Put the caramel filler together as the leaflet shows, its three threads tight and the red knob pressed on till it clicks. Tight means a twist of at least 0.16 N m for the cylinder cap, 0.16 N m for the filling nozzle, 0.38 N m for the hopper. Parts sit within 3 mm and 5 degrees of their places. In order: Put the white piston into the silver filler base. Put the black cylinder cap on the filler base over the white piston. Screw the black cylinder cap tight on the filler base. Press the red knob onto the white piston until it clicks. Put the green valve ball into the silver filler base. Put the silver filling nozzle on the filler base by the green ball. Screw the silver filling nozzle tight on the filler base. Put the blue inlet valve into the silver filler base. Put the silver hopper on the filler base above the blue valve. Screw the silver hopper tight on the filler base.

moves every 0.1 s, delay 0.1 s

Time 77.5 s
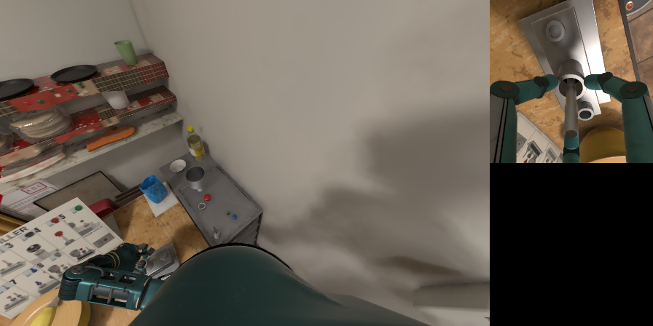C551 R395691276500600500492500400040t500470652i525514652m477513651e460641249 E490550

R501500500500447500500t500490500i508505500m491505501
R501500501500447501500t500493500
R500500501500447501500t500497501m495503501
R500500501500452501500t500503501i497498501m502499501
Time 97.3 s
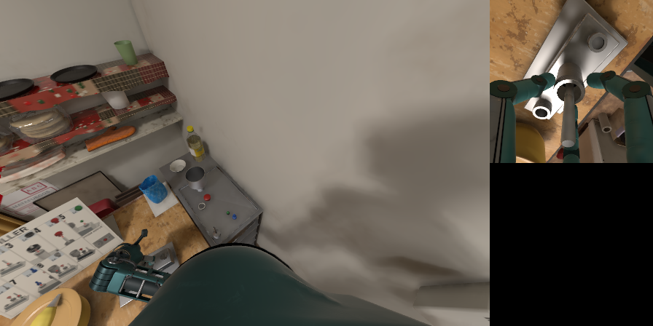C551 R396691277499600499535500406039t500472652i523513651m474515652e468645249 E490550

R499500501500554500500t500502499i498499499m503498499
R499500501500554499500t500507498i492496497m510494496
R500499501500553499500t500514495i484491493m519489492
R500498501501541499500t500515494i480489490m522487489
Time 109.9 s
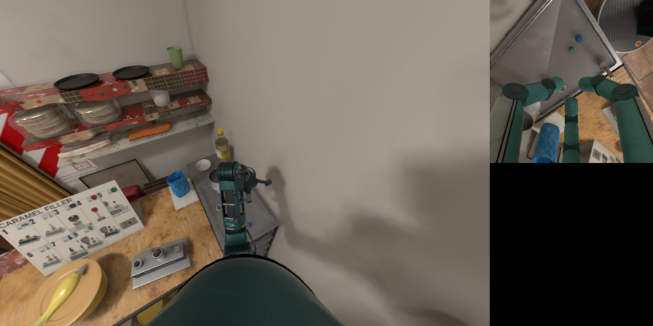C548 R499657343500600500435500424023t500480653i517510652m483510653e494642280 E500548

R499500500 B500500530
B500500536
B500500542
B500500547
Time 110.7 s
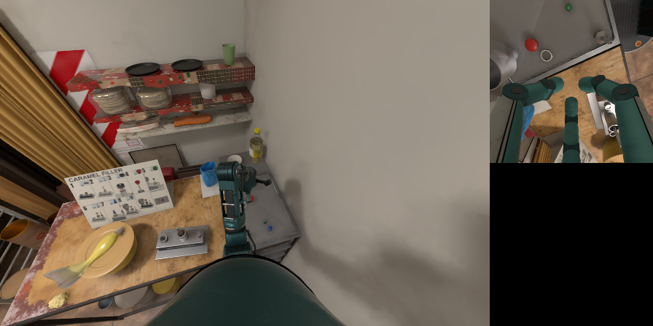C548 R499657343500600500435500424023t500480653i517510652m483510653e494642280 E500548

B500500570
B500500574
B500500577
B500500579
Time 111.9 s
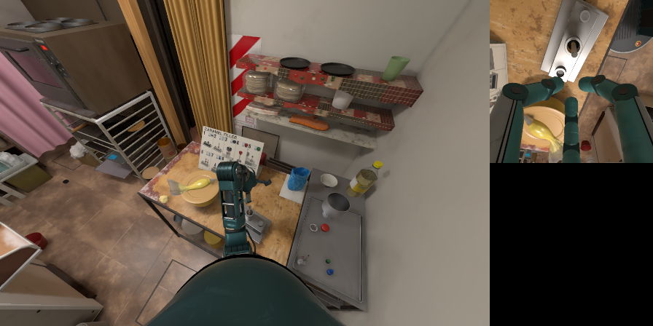C548 R499657343500600500435500424023t500480653i517510652m483510653e494642280 E500548

B500500580
B500500578
B500500574
B500500571
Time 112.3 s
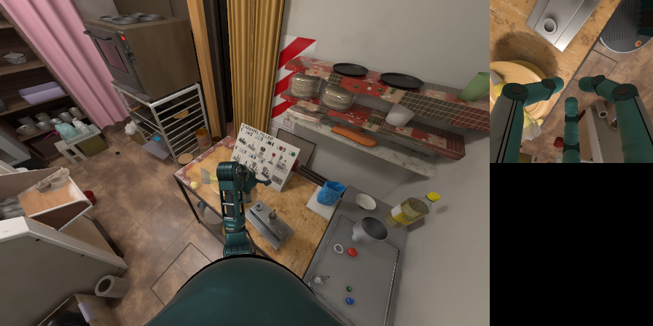C548 R499657343500600500435500424023t500480653i517510652m483510653e494642280 E500548

B500500567
B500500563
B500500558
B500500553
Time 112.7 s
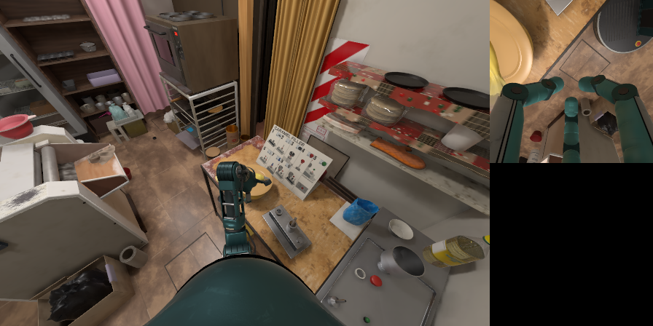C548 R499657343500600500435500424023t500480653i517510652m483510653e494642280 E500548

B500500548
B500500543
B500500537
B500500530
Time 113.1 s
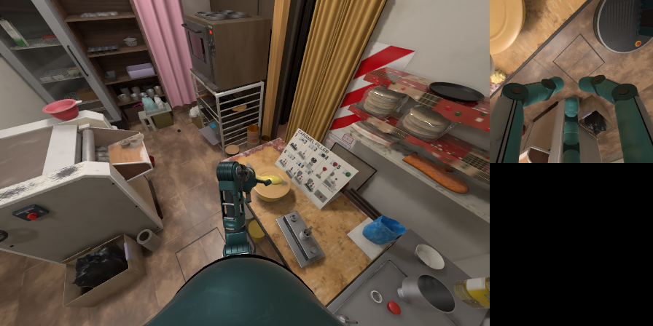C548 R499657343500600500435500424023t500480653i517510652m483510653e494642280 E500548

R501500500 B500500524
B500500518
R502500500 B500500512
hold
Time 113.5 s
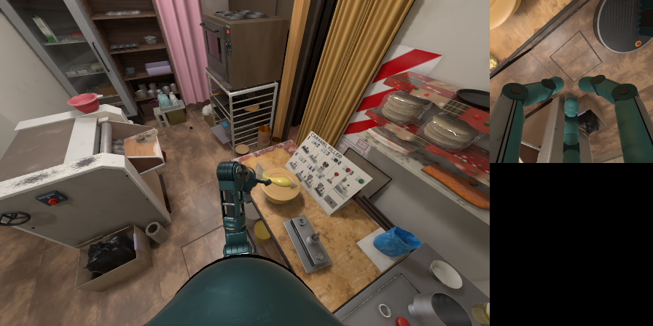C548 R499657343500600500435500424023t500480653i517510652m483510653e494642280 E500548

B500500502
B500500502
B500500503
B500500504
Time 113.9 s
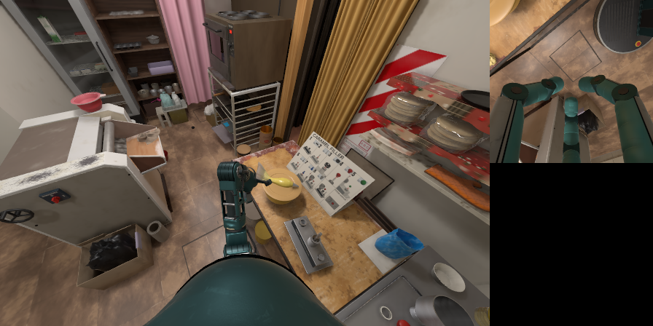C548 R499657343500600500435500424023t500480653i517510652m483510653e494642280 E500548

B500500506
B500500508
B500500510
B500500511
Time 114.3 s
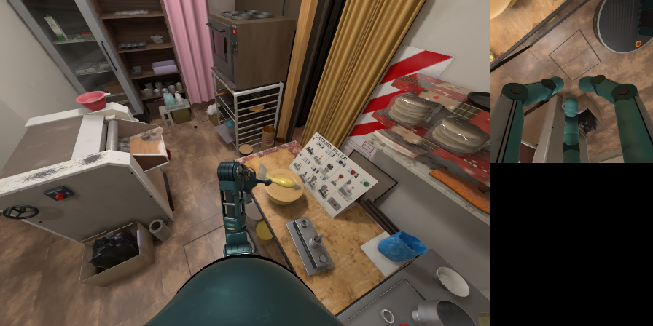C548 R499657343500600500435500424023t500480653i517510652m483510653e495642280 E500548

B500500512
B500500513
B500500514
B500500514
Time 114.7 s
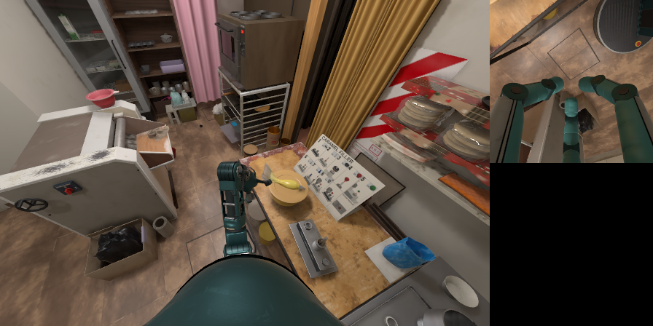C548 R499657343500600500435500424023t500480653i517510652m483510653e494642280 E500548

B500500515
B500500516
B500500517
B500500517
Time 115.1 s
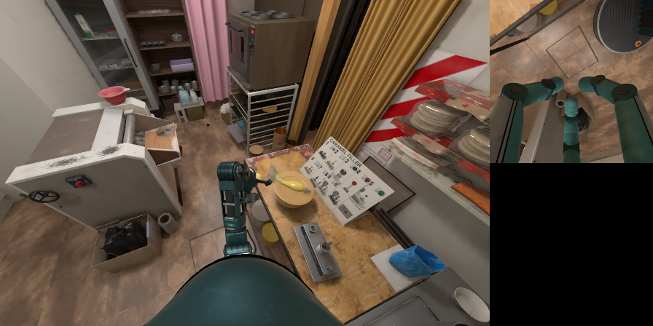C548 R499657343500600500435500424023t500480653i517510652m483510653e494642280 E500548

B500500517
B500500518
B500500518
B500500518
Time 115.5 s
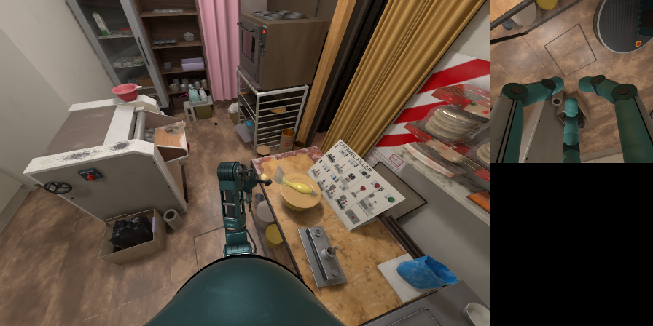C548 R499657343500600500435500424023t500480653i517510652m483510653e495642280 E500548

B500500517
B500500516
B500500516
B500500516
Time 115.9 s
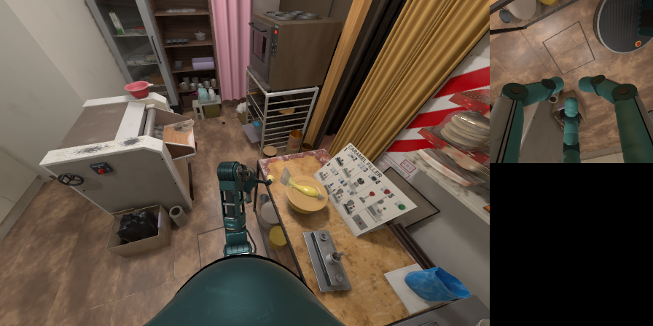C548 R499657343500600500435500424023t500480653i517510652m483510653e494642280 E500548

B500500515
B500500514
B500500513
B500500512
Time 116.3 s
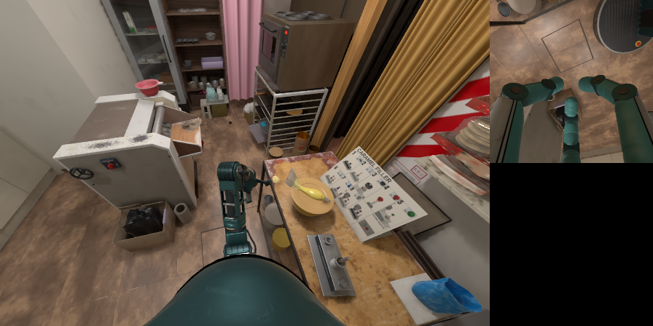C548 R499657343500600500435500424023t500480653i517510652m483510653e494642280 E500548

B500500510
B500500509
B500500508
B500500507
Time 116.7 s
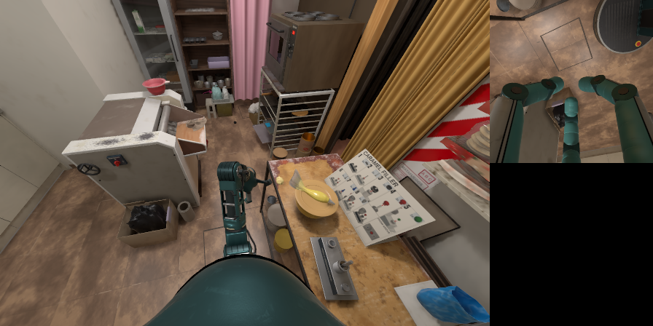C548 R499657343500600500435500424023t500480653i517510652m483510653e494642280 E500548

B500500505
B500500504
hold
hold
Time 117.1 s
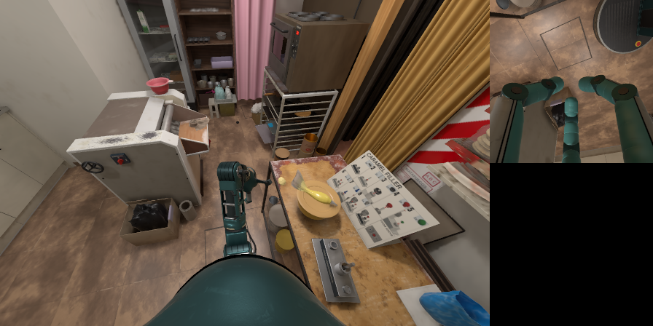C548 R499657343500600500435500424023t500480653i517510652m483510653e494642280 E500548

hold
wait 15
B500500499
B498500492
B496500479
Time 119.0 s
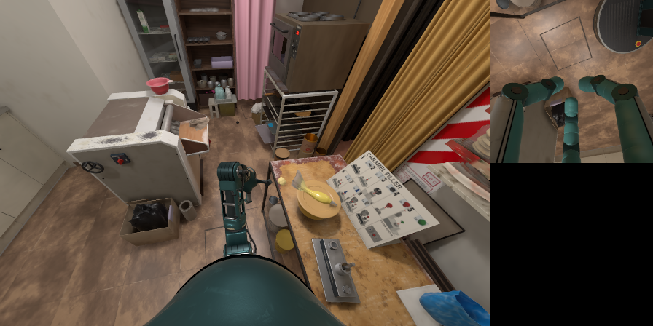C548 R500657343500600500435500424023t500480653i517510652m483510653e495642280 E500548

B493500466
R502499499 B491500454
B489501444
B487501436
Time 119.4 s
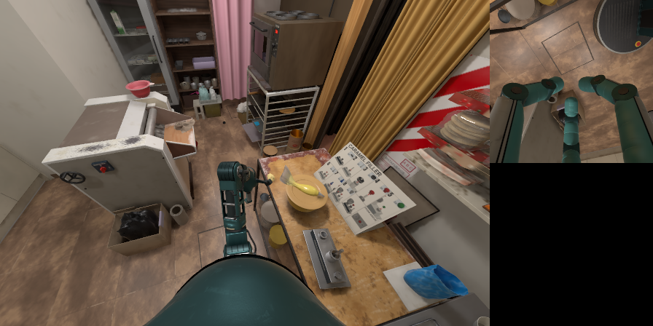C548 R500657343500600500435500424023t500480653i517510652m483510653e493642281 E500548

B486501431
R500500499 B486501427
B485501425
B485501425
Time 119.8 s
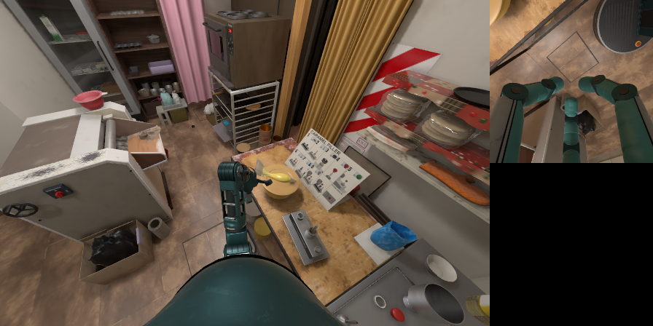C548 R500657343500600500435500424023t500480653i517510652m483510653e493642281 E500548

R500500500 B486501428
B487501434
B488501441
B490501450
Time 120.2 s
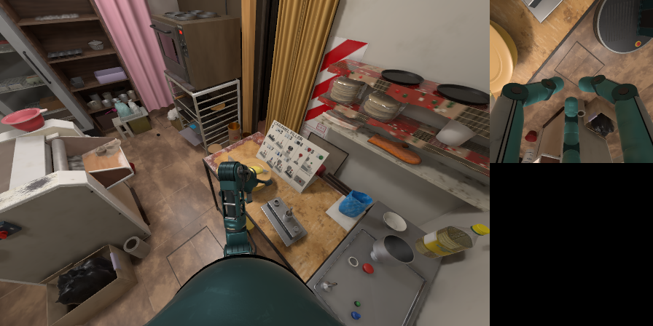C548 R500657343500600500435500424023t500480653i517510652m483510653e494642280 E500548

B492500461
B494500473
R498500501 B497500486
B499500499
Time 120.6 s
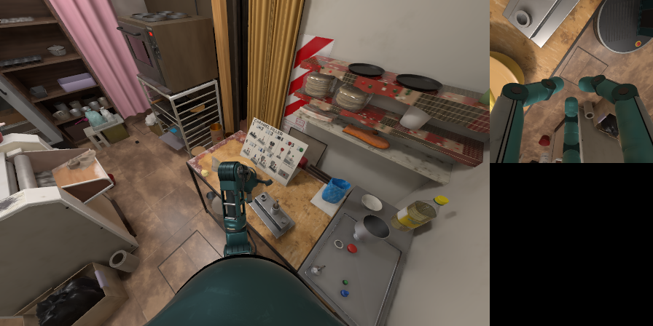C548 R500657343500600500435500424023t500480653i517510652m483510653e494642280 E500548

B500500511
B500500523
R499500500 B501500535
B500500546
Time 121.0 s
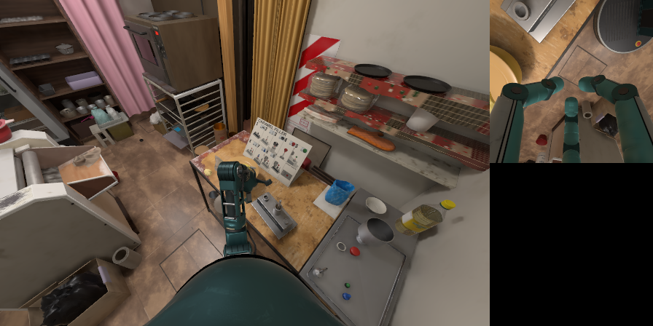C548 R499657343500600500435500424023t500480653i517510652m483510653e494642280 E500548

R498500499 B500500555
B500500563
B500500569
B500500574
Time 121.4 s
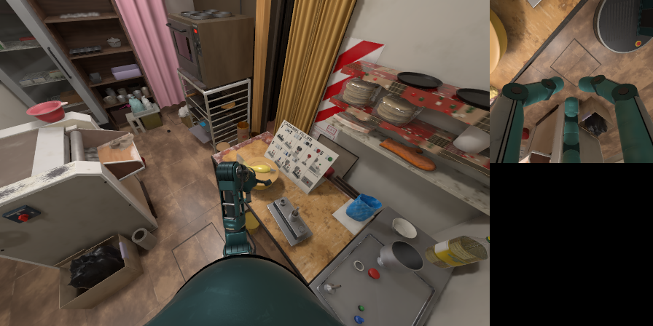C548 R499657343500600500435500424023t500480653i517510652m483510653e494642280 E500548

B500500576
B500500577
B500500576
B500500574
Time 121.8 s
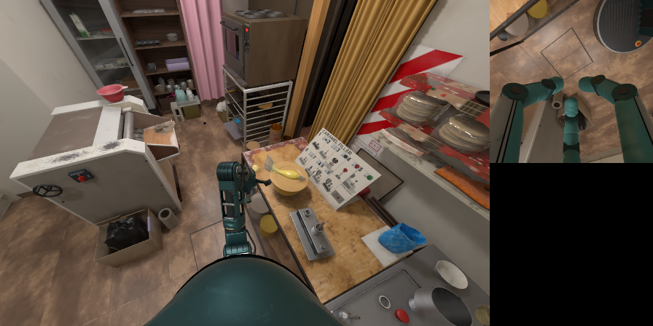C548 R499657343500600500435500424023t500480653i517510652m483510653e496642280 E500548

B500500568
B500500562
B500500554
B500500545
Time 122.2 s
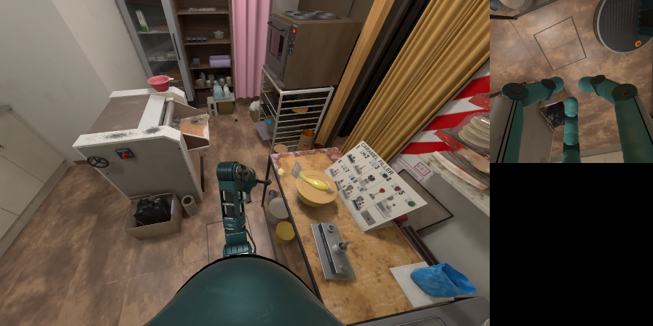C548 R499657343500600500435500424023t500480653i517510652m483510653e494642280 E500548

R501500500 B500500534
B500500523
B500500511
R502500500 B502500502
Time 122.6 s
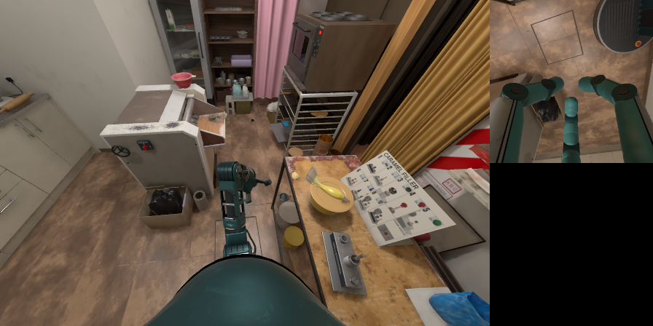C548 R499657343500600500435500424023t500480653i517510652m483510653e494642280 E500548

B507500499
B513500499
B520500499
B526500499
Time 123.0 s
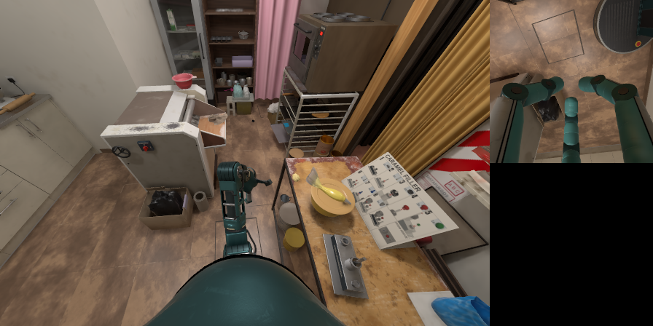C548 R500657344500600500435500424023t500480653i517510652m483510653e494642281 E500548

B532500500
B537500500
B542500500
B548500500
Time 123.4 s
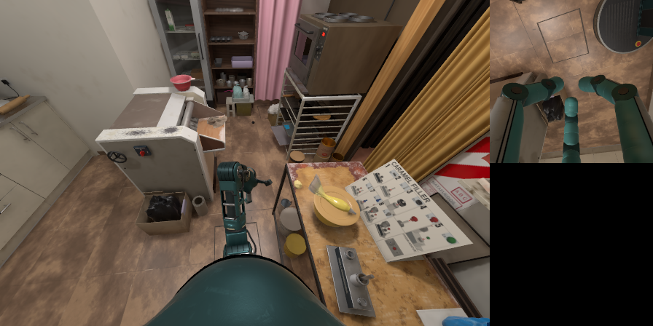C548 R500657343500600500435500424023t500480653i517510652m483510653e494642280 E500548

B553500500
B557500500
B560500500
B563500500
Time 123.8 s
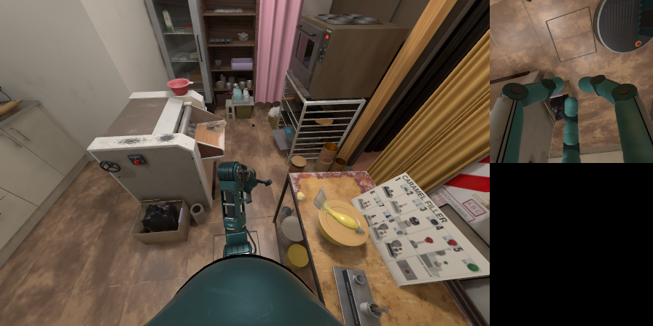C548 R500657343500600500435500424023t500480653i517510652m483510653e494642280 E500548

B567500500
B569500500
B571500500
B572500500
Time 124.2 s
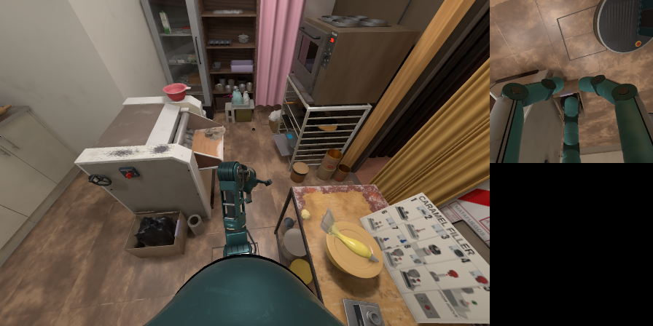C548 R500657343500600500435500424023t500480653i517510652m483510653e494642280 E500548

B573500500
B573500500
B572500500
B571500500
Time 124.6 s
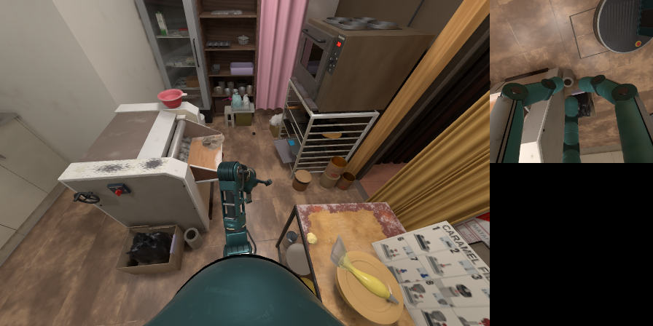C548 R500657343500600500435500424023t500480653i517510652m483510653e494642280 E500548

B570500500
B568500500
B565500500
B561500500
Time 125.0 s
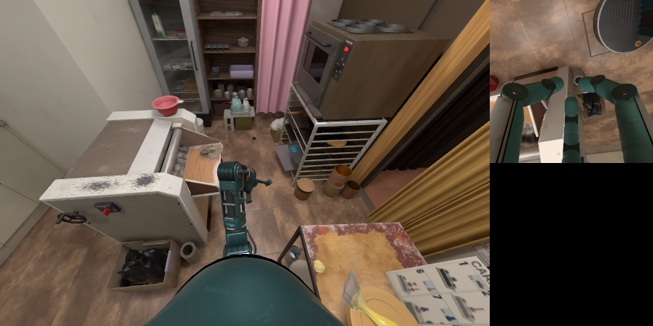C548 R500657343500600500435500424023t500480653i517510652m483510653e494642280 E500548

B558500500
B555500500
B550500500
B545500500
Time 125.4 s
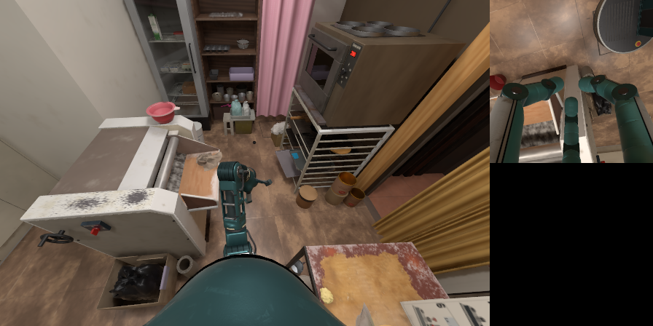C548 R500657343500600500435500424023t500480653i517510652m483510653e494642280 E500548

B540500500
B534500500
B528500500
B523500500
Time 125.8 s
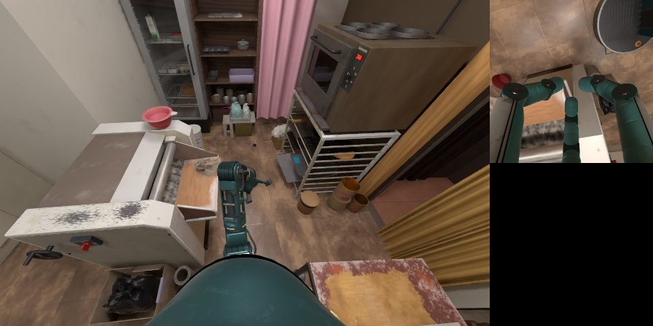C548 R500657343500600500435500424023t500480653i517510652m483510653e494642279 E500548

B517500500
B510500500
hold
hold
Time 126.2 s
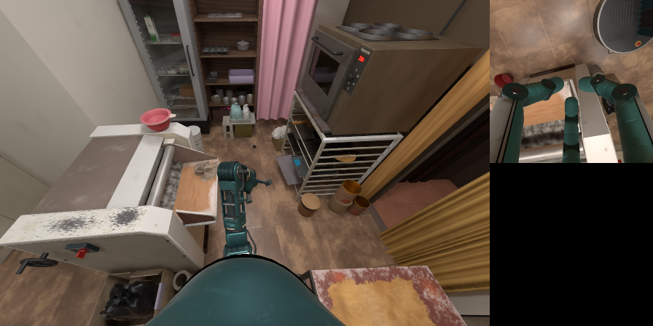C548 R500657343500600500435500424023t500480653i517510652m483510653e494642279 E500548

hold
B505500503
B517500510
B532501519
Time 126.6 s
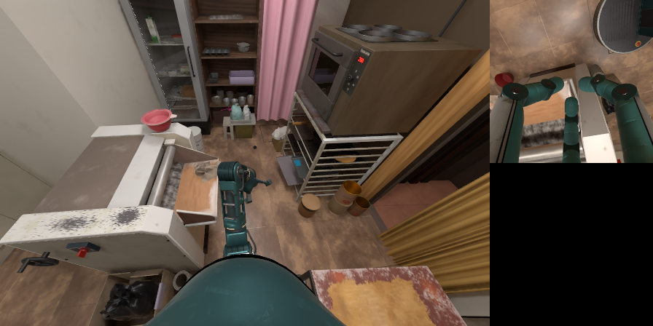C548 R499656344500600501435501424023t500480653i517510652m483510653e494642283 E500548

B544501526
B549501527
B545501526
B535501521
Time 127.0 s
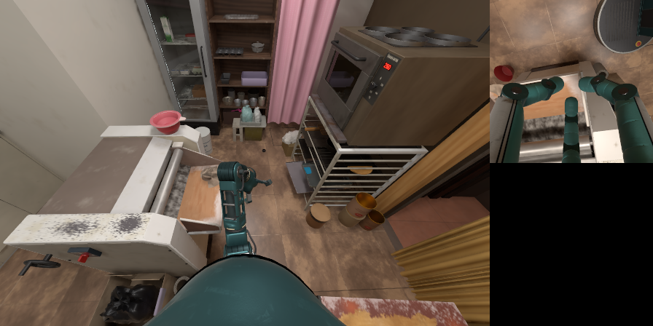C549 R499657342500600500435500424023t500480653i517510652m483510653e494642278 E500548

B519500511
B510500502
B517500499
B532500499
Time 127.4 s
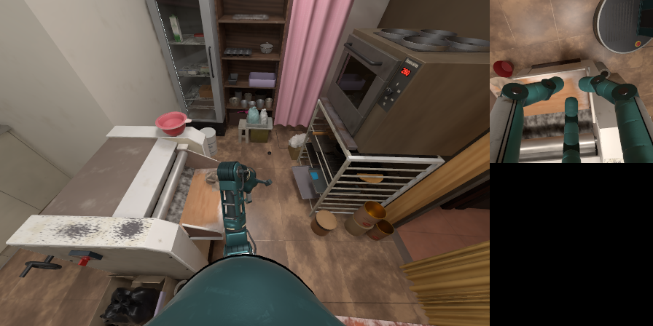C548 R500656344500600501435501424023t500480653i517510652m483510653e495642283 E500548

B545500499
B550500499
B546500500
B535500500
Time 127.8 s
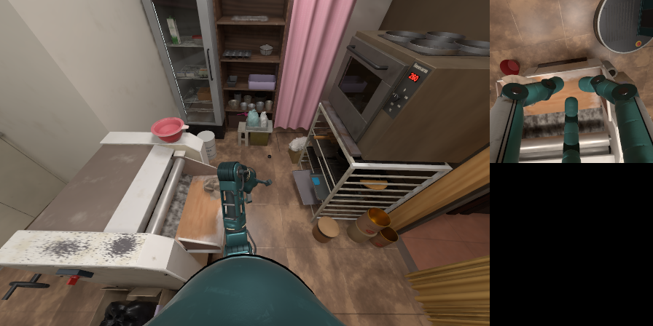C549 R500658342500600499435500424023t500480653i517510652m483510653e495642276 E500548

B519500500
B509500495
B514500484
B528499469
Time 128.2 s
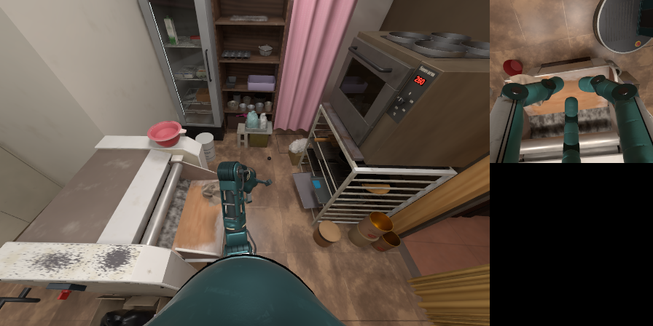C548 R500656345500600501435501424023t500480653i517510652m483510653e494642283 E500548

R501504508 B542498455
B552498445
B557497439
R502500502 B559497436
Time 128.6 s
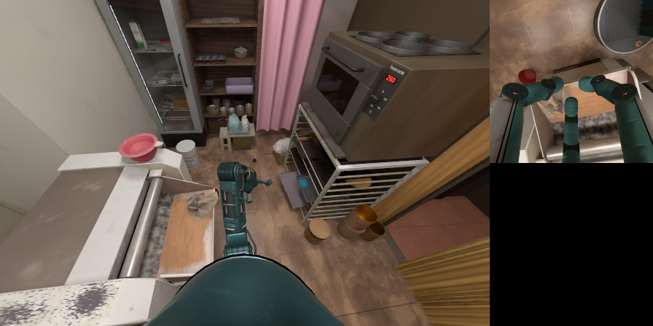C549 R500657342501600499435500424023t500480653i517510652m483510653e494642274 E500548

B556497440
B549497447
B540498457
R499500499 B527499473
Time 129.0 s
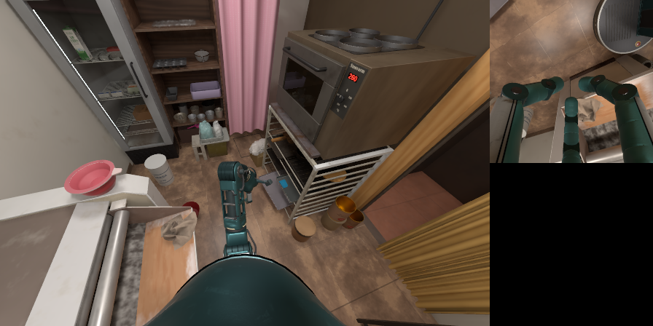C548 R500657343500600500435500424023t500480653i517510652m483510653e494642280 E500548

B513499488
R498498496 B509500498
B519500501
B534500500
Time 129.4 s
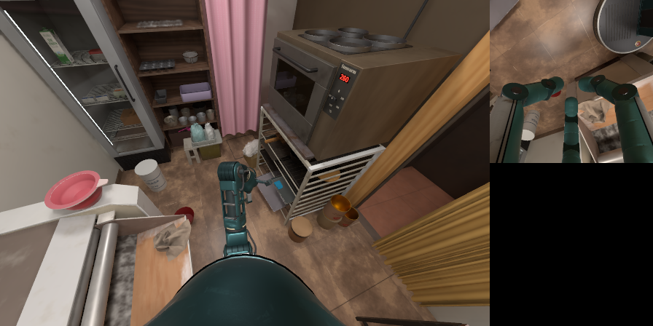C548 R500656344500600500435501424023t500480653i517510652m483510653e495642283 E500548

B547500500
B553500501
B552500501
B545500501
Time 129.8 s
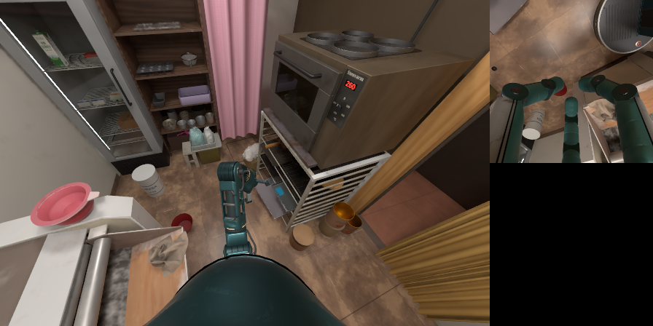C549 R500658342500600499435500424023t500480653i517510652m483510653e494642274 E500548

B534500500
B518500500
R500497493 B508500503
B513500511
